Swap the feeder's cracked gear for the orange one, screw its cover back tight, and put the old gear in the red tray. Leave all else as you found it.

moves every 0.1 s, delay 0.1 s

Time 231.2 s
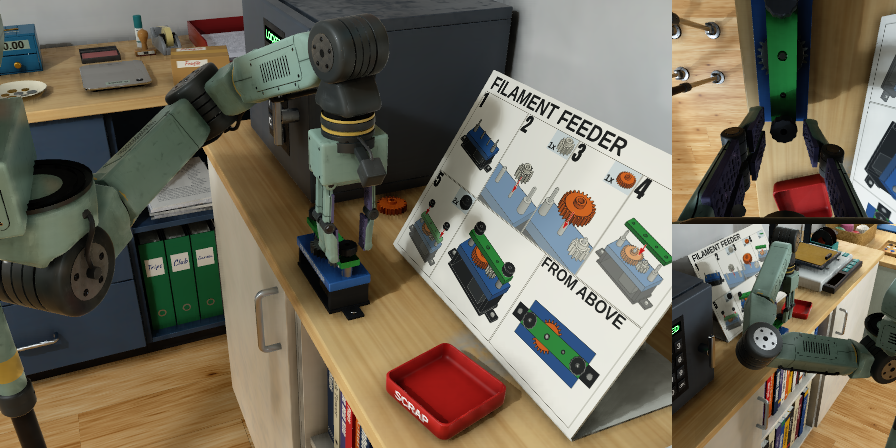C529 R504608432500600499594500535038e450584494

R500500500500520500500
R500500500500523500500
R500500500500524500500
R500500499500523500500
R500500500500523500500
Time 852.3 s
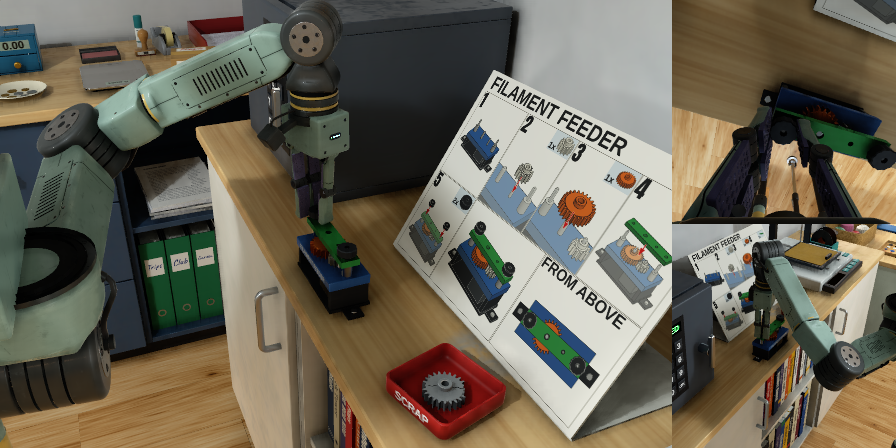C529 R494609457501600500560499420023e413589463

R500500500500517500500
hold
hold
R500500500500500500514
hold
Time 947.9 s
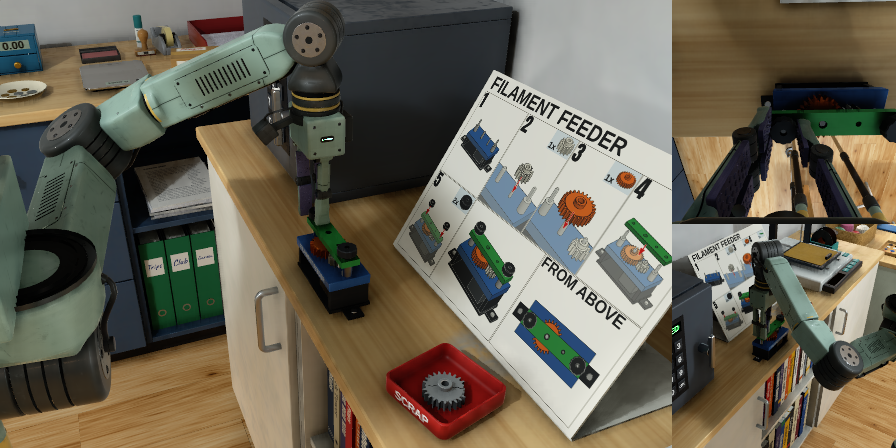C529 R494609457500600500536500407023e414589462

hold
hold
hold
hold
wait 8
R500500500500493500500
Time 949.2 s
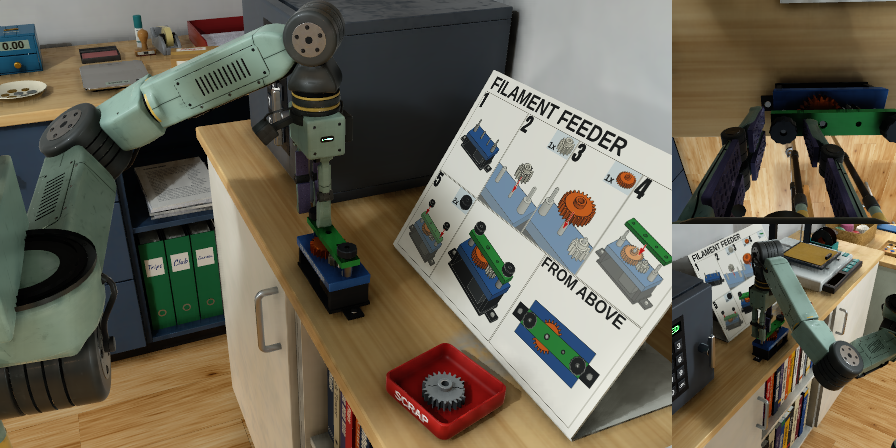C529 R494609457500600500536500407038e413589462

R500500500500481500500
R500500500500472500500
R500500500500469500500
R500500500500469500500
R500500500500469500500
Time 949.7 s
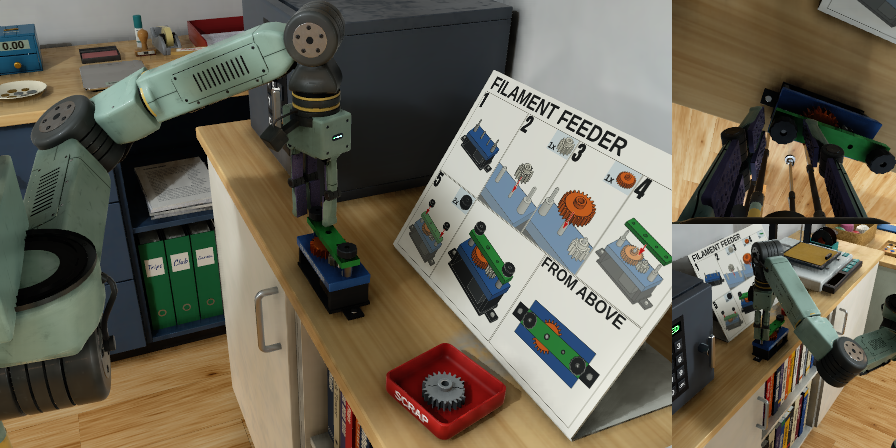C529 R494609457499600500571500430038e412585461

R500499501500470499500
R500499501501469499500
R500500500500470500500
R500500500500476500500
R500500500500488500500
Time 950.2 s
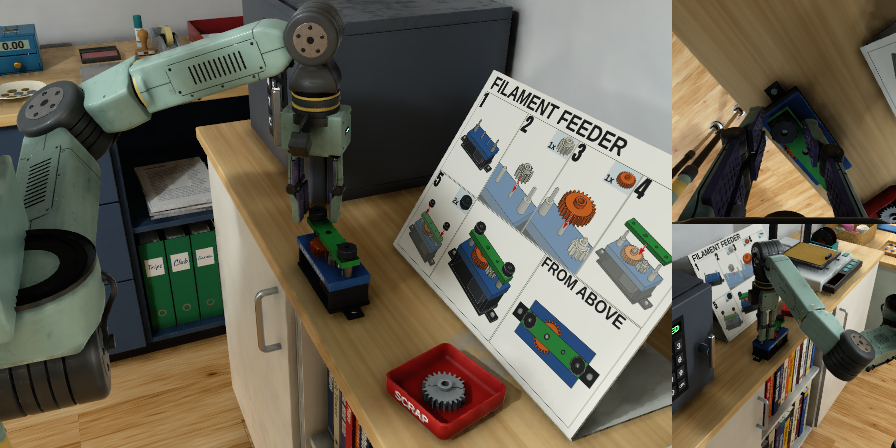C529 R494609457500600500598500479038e409580459

hold
hold
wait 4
R500500500500500500462
hold
hold
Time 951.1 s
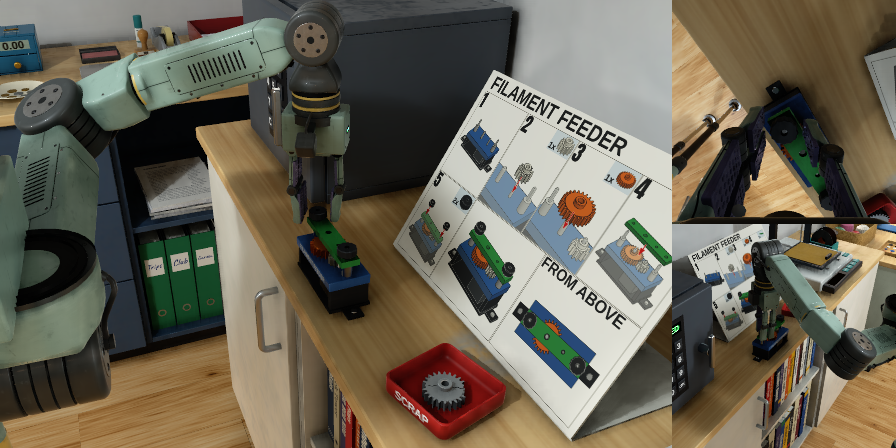C529 R494609457500600500599500485036e409579459

hold
hold
hold
hold
hold
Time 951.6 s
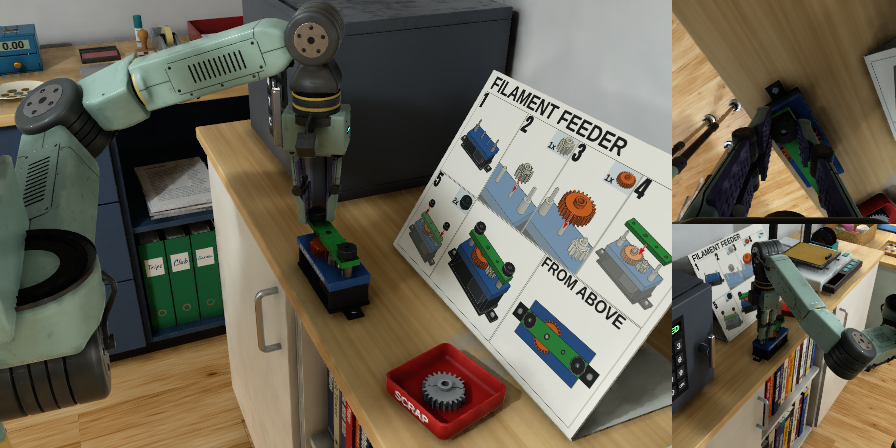C529 R494609457500600500599500485024e409579459

hold
hold
hold
hold
hold
hold
R500500500
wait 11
R500500500500507500500
R500500500500520500500
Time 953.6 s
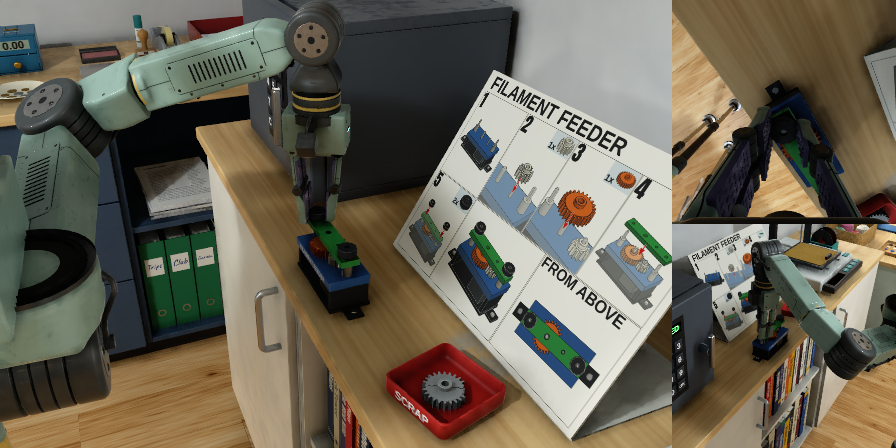C529 R494609457500600500599500483023e409579459

R500500500500528500500
R500500500500530500500
R500500500500531500500
R500500500500531500500
R500500500500530500500
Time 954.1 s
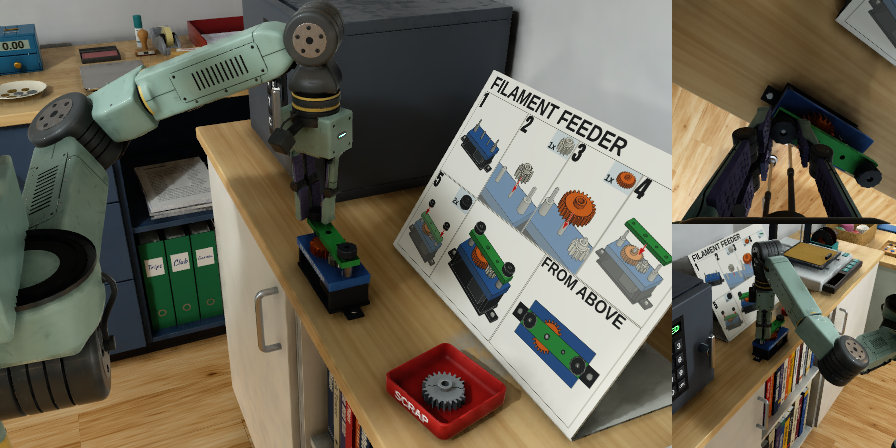C529 R494609457500600501577500436023e411584461

R500500500500531500500
R500500500500531500500
R500500500500524500500
R500500500500512500500
hold
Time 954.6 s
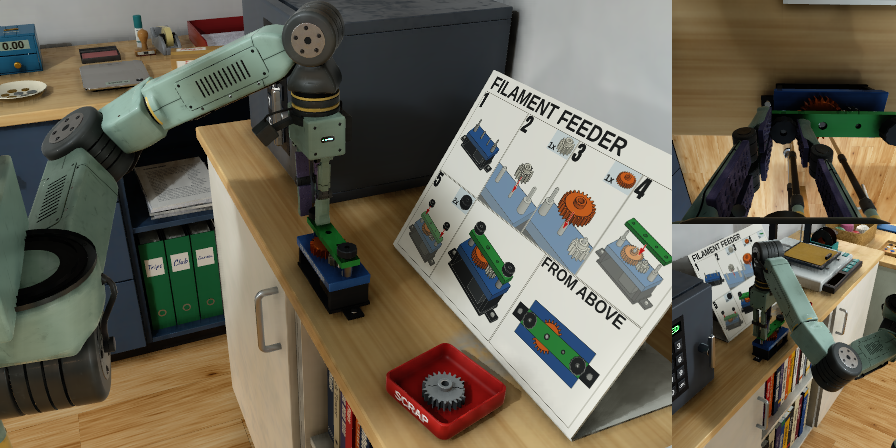C529 R494609457500600500537500407023e414590463

hold
R500500500500500500515
R500500500500500500514
hold
hold
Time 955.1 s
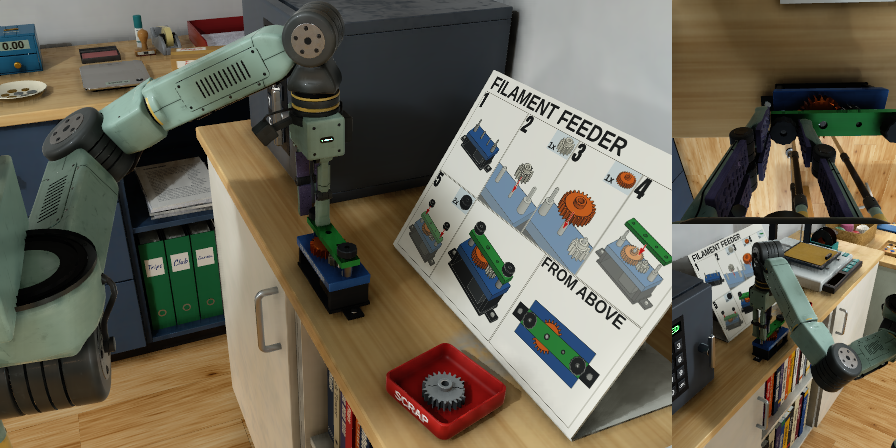C529 R494609457500600500536500407031e414590463

hold
hold
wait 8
R500500500500493500500
R500500500500481500500
R500500500500472500500
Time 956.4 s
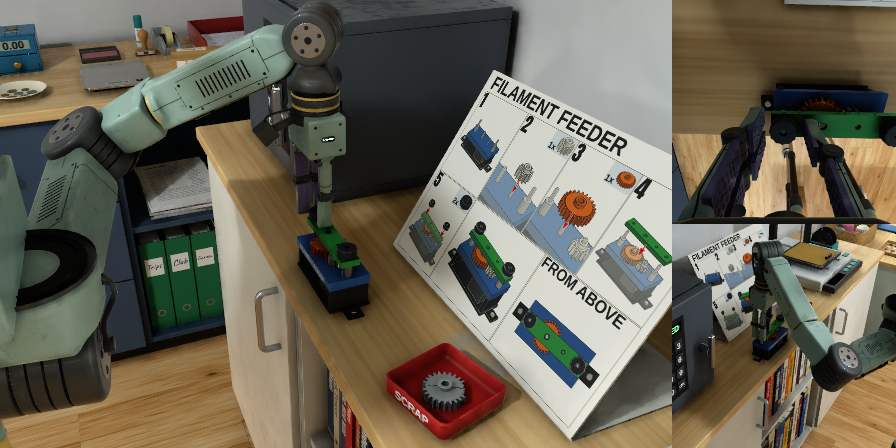C529 R494609457500600501543500410037e414590463

R500500500500469500500
R500500501500469500500
R500500501500469500500
R499500500500470500500
R500500500500470499500
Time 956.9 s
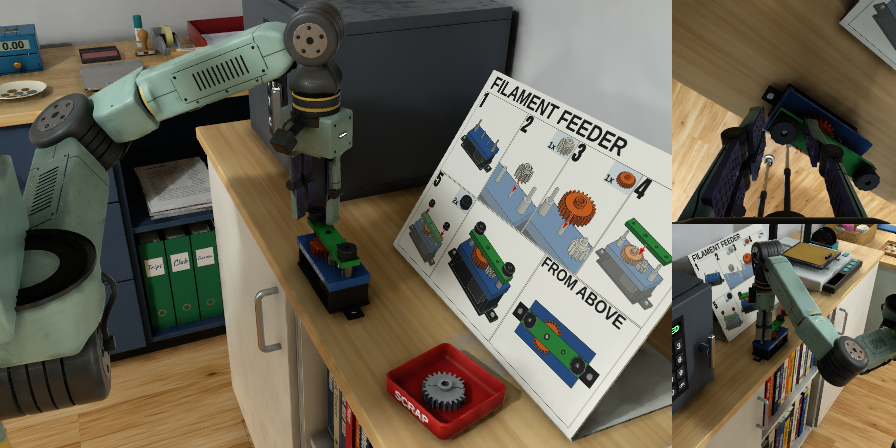C529 R494609457500600501585501448037e412585461

R500499500501469499500
R500500500500476500500
R500500500500489500500
R500500500
hold
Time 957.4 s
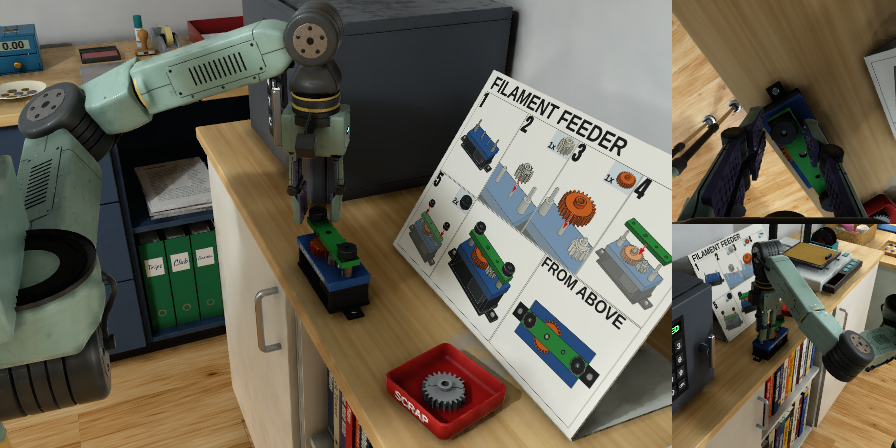C529 R494609457500600501599500485037e410580459

hold
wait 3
R500500500500500500462
hold
hold
hold
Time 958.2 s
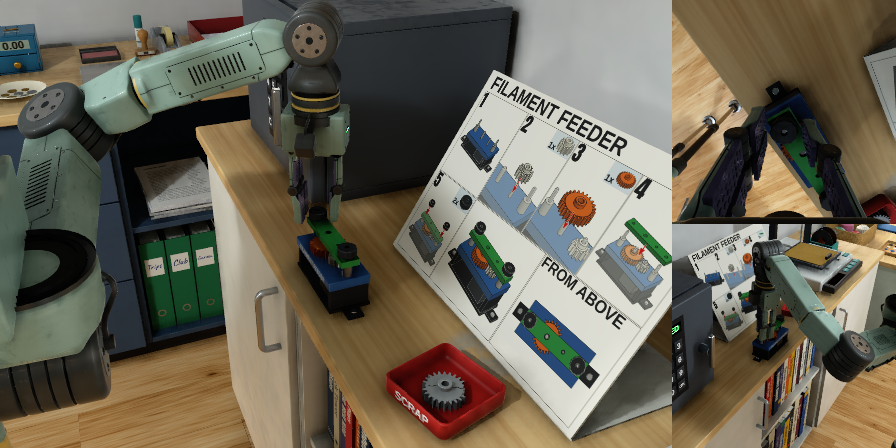C529 R494609457500600501599500484031e409580459

hold
hold
hold
hold
hold
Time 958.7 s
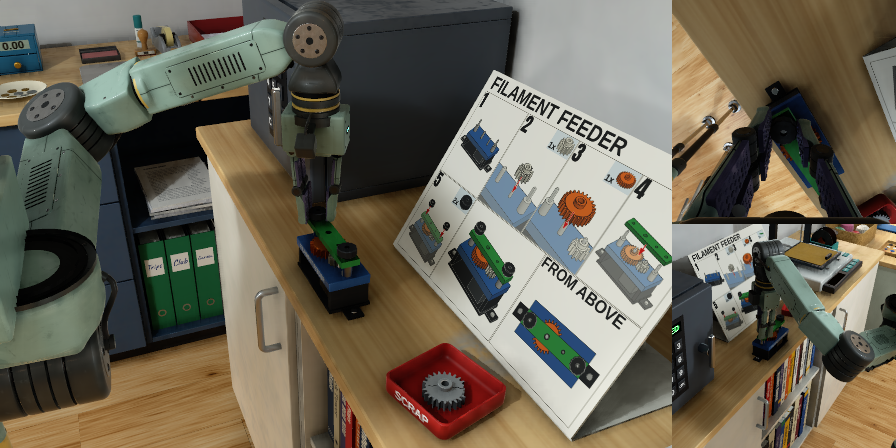C529 R494609457500600501599500484024e410580459

R500500500
hold
hold
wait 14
R500500500500507500500
R500500500500519500500
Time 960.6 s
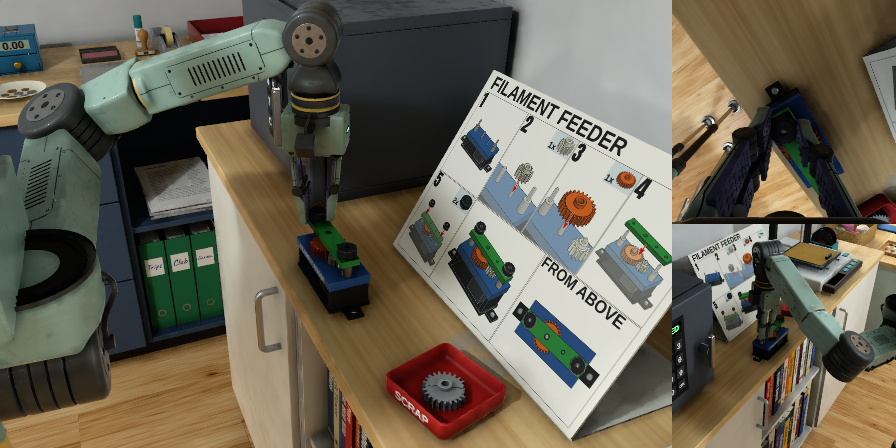C529 R494609457501600501599500483023e409580459

R500500500500528501500
R500500500500531501500
R500500500500531501500
R500500500500530501500
R500500500500531501500
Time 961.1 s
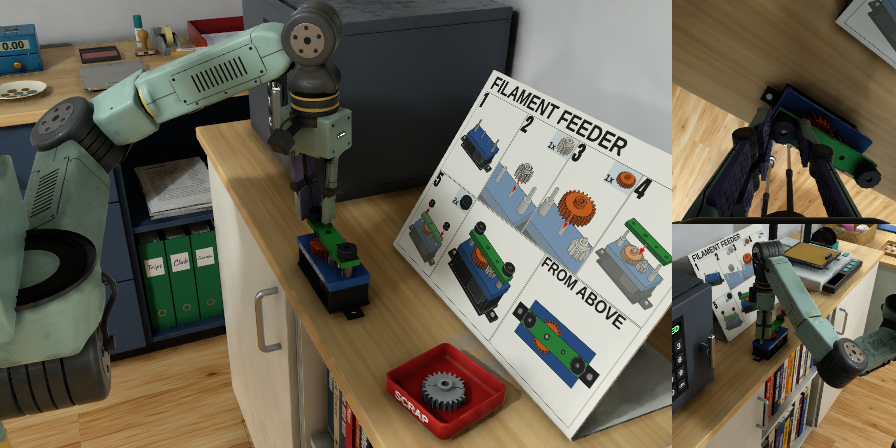C529 R494609457501600501577500436023e412586461

R500500500500532501500
R500500500500532501500
R500500500500525501500
R500500500500513500500
hold
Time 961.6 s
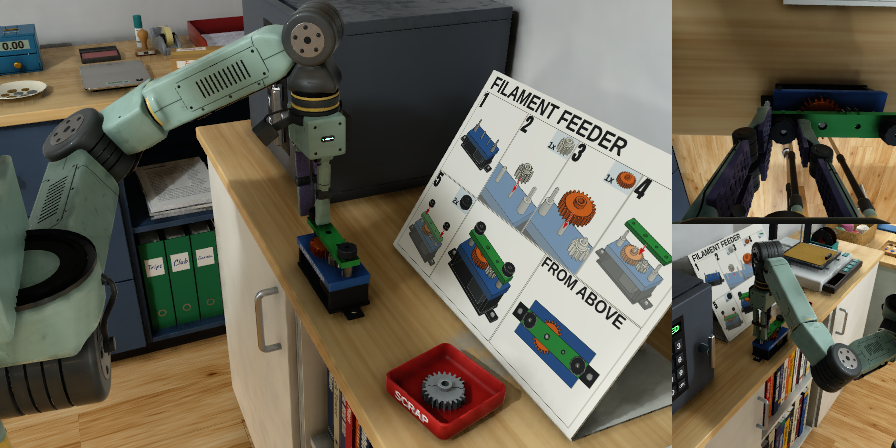C529 R494609457500600500537500407023e414591463

hold
R500500500500501500514e497494498
hold
hold
hold
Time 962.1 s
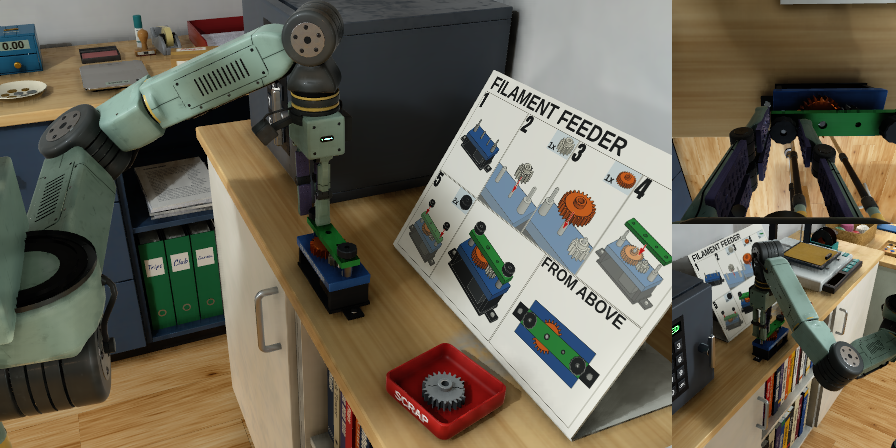C529 R494609457501600500536500407030e413589462

hold
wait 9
R500500500500500500462
hold
hold
hold
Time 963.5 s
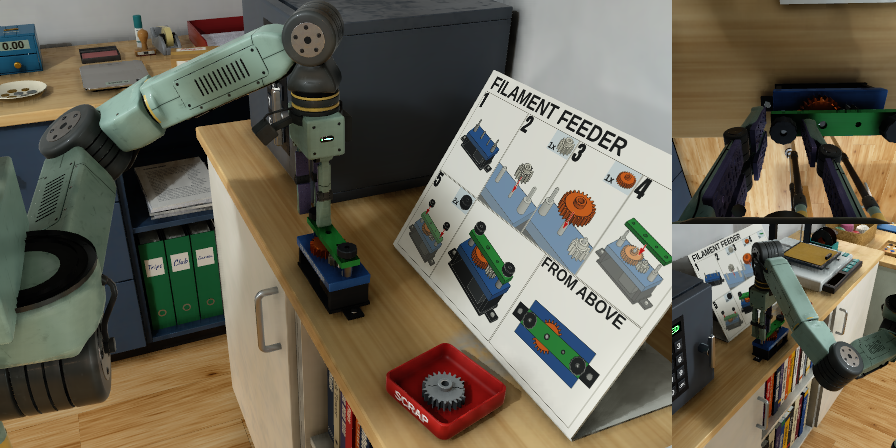C529 R494609457500600500536500407031e413589462

hold
hold
hold
hold
hold
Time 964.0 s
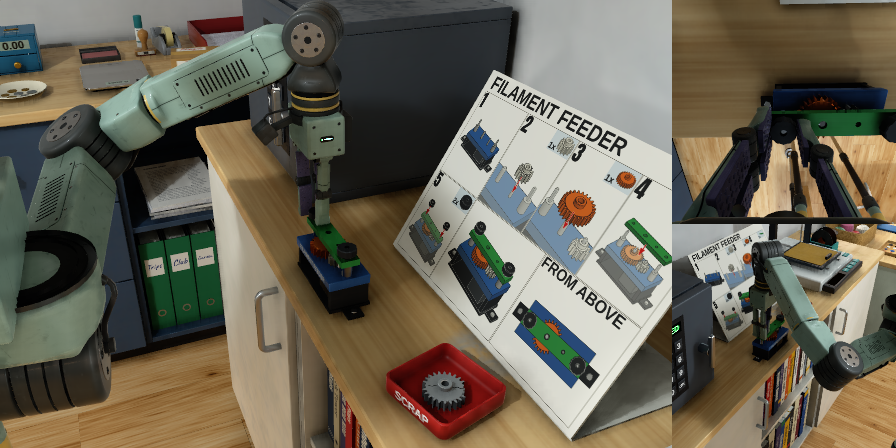C529 R494609457500600500536500407024e413589462

hold
hold
hold
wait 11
R500500500500500500515
R500500500500500500514
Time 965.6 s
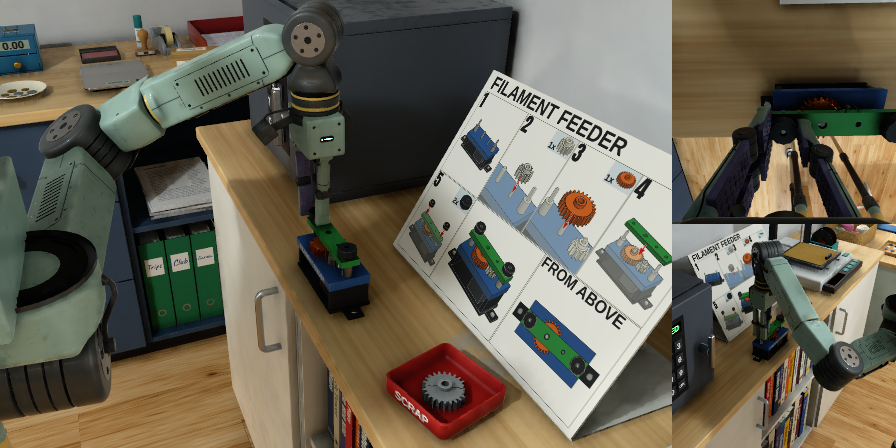C529 R494609457500600500536500407024e413589462

hold
hold
hold
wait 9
R500500500500493500500
R500500500500481500500
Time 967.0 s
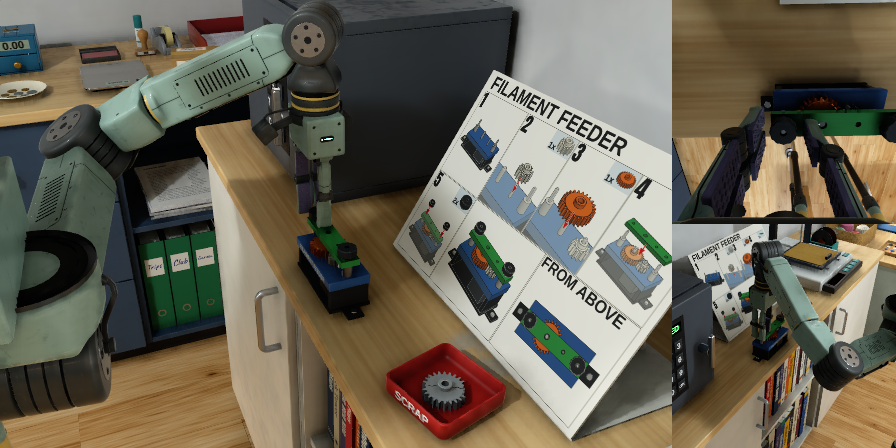C529 R494609457500600500536500407038e413589462

R500500500500472500500
R500500500500469500500
R500500500500469500500
R500500500500469500500
R500500500500469499500
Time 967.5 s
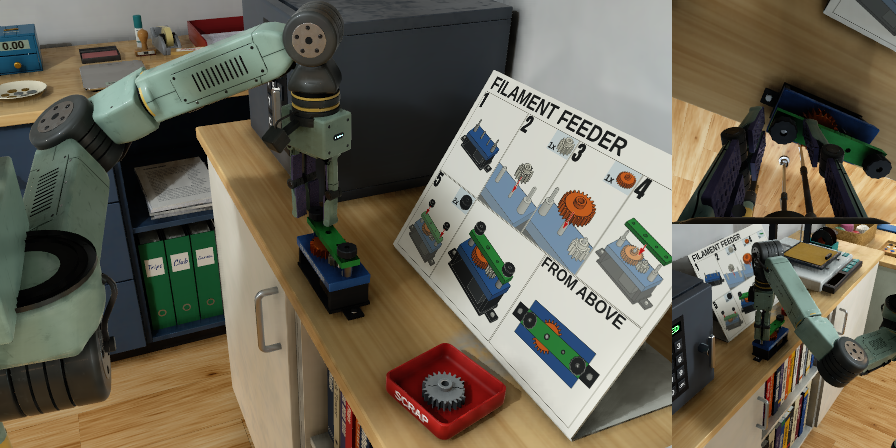C529 R494609457500600500575500434038e411585461

R500499500500469499500
R500499500500469500500
R500500500499476500500
R500501500500489500500
hold
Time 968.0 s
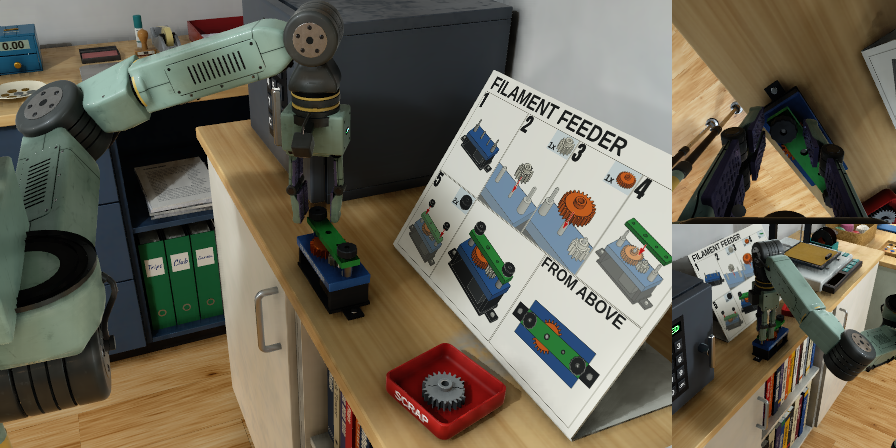C529 R494609457500600500598500482038e409579459

R500500500500500500500
hold
hold
hold
hold
R500500500500500500462
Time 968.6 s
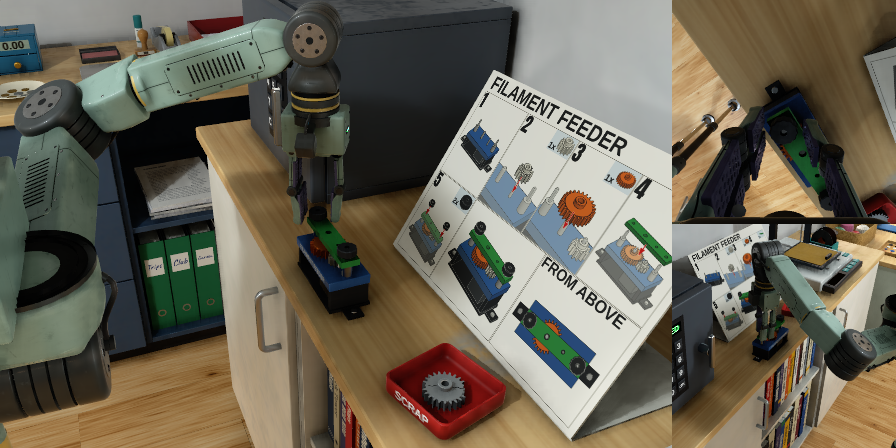C529 R494609457500600500599500485038e409579459

hold
hold
hold
hold
hold
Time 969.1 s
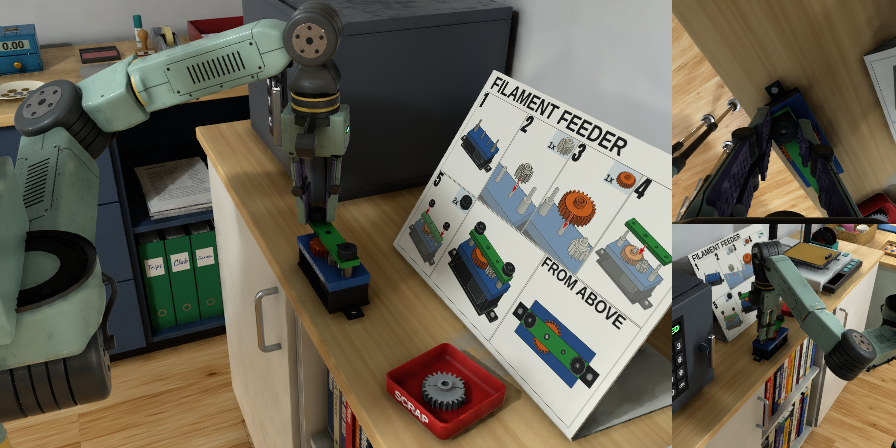C529 R494609457500600500599500485024e409579459

hold
hold
hold
hold
hold
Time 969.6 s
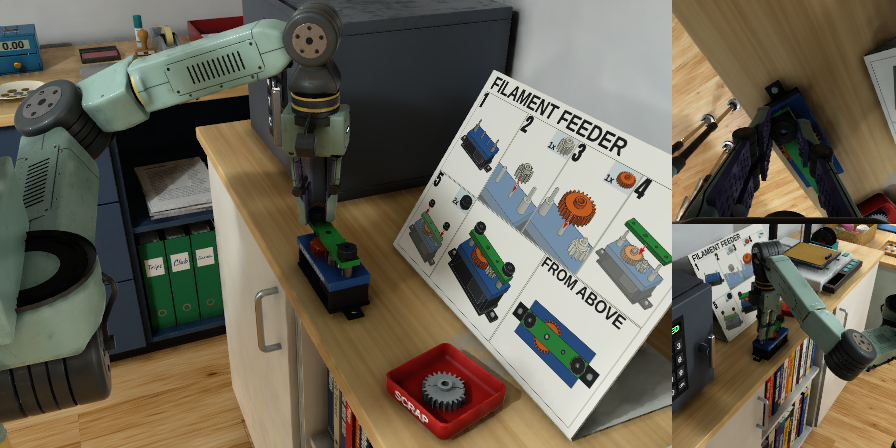C529 R494610457500600500599500485023e409579459

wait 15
R500499500500504500500
R500499500500510500500
R500499500500515500500
R500499500500515499500
R500499500500511499500
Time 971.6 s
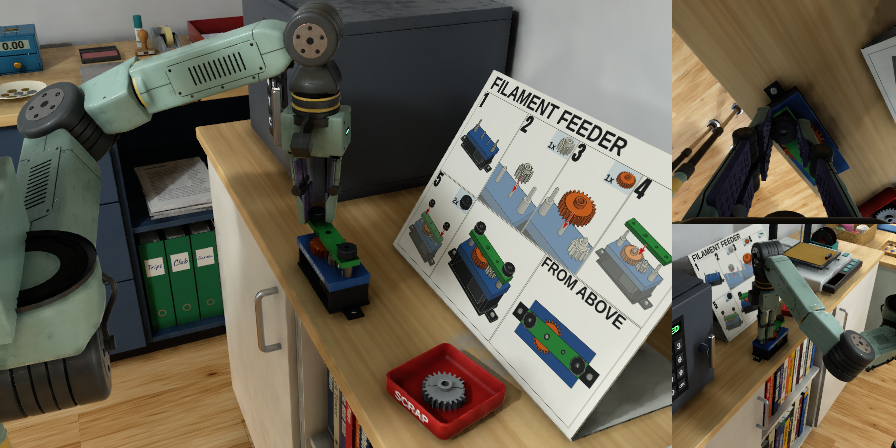C529 R494610457500600500597500474023e409580459

R500499500500508500500
R500500500500499500500
hold
hold
hold
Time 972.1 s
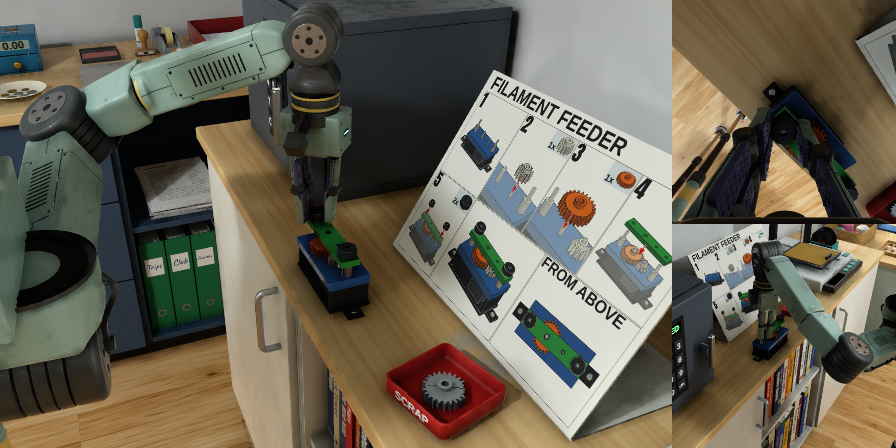C529 R494610457500600500594500467023e410581460

hold
R500500500500500500515
R500500500500500500514
hold
hold
hold
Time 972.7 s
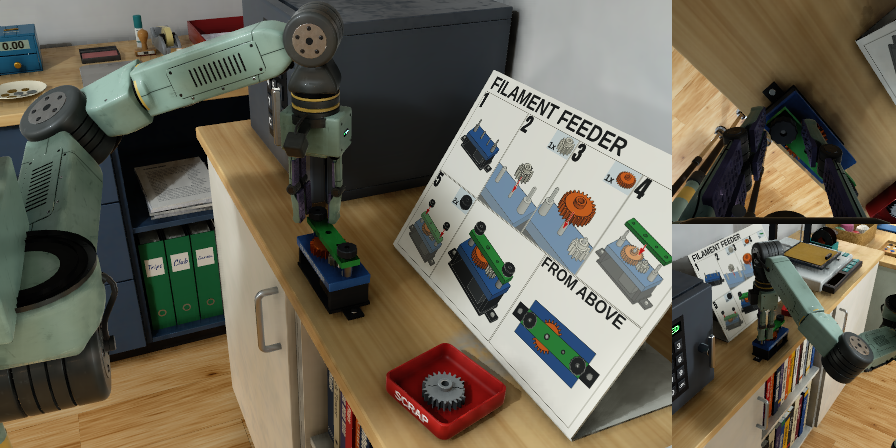C529 R494610457500600500594500467038e410581460

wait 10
R500500500500499500500
hold
R500500500500499500500
hold
hold
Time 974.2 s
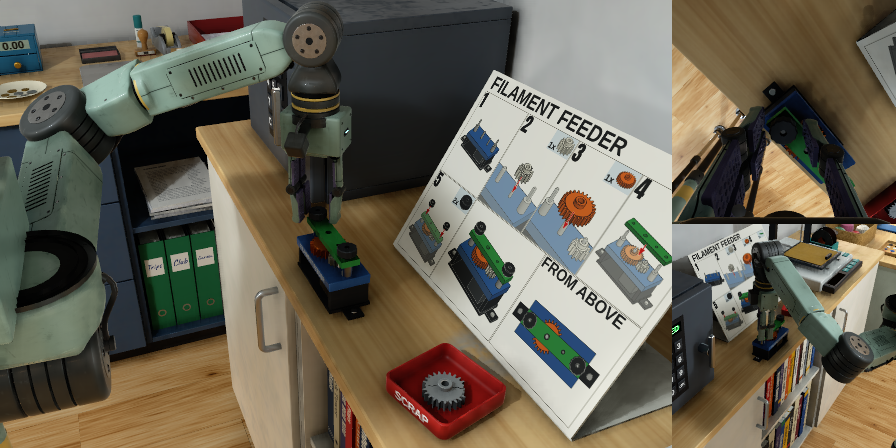C529 R494610457500600500595500468037e410581460

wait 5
R500500500500500500462
hold
hold
hold
hold
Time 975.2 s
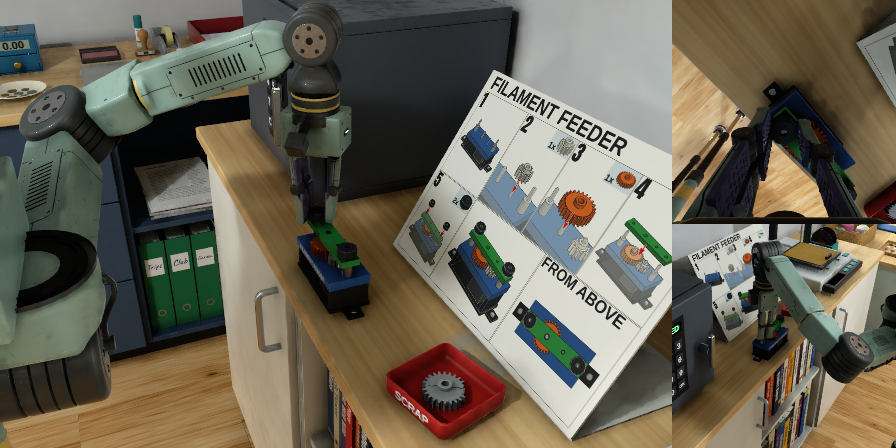C529 R494610457500600500595500468024e410581460

hold
hold
hold
hold
hold
